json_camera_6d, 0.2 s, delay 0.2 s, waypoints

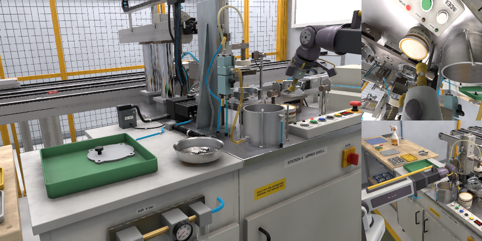R 379 -106 1033, -14 77 63, -25 59 -77, 40. Camera 338, -6 -97 -26
{"arm": {"position": [0.379, -0.106, 1.033], "rotation": [0.958, 0.263, -0.113, -0.252, 0.588, -0.769], "gripper": 0.040}}

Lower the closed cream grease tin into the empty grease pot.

{"arm": {"position": [0.379, -0.106, 1.077], "rotation": [0.953, 0.275, -0.130, -0.276, 0.600, -0.751], "gripper": 0.040}}
